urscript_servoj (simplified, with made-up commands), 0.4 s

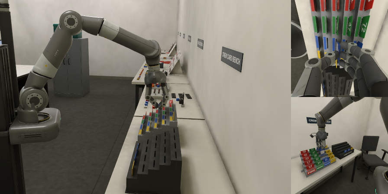R joints -10 23 -16 91 -14 68 -5, 664 -35 184, 15 -6 -99, 93 -33 16, 0, tips 0 -12 175, 30 9 178, 0 9 178, -30 8 177. Torso joints 655. Base. Camera 248 -1273 567, 26 93 -26, 97 -26 2
servoj([-0.1800, 0.4080, -0.2803, 1.5872, -0.2478, 1.1796, -0.0862])
rq_move(255)
set_thumb([0.000, -0.012, 0.175])
set_index([0.030, 0.009, 0.178])
set_middle([0.000, 0.009, 0.178])
set_ring([-0.030, 0.008, 0.177])
set_torso([0.655])
set_base([0.000, 0.000, 0.0000])

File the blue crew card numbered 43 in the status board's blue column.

servoj([-0.1780, 0.4102, -0.2790, 1.5953, -0.2403, 1.1640, -0.0841])
set_thumb([0.000, -0.002, 0.171])
set_index([0.030, 0.004, 0.176])
set_middle([0.000, 0.005, 0.175])
set_ring([-0.030, 0.004, 0.175])
set_base([0.000, 0.000, 0.0002])
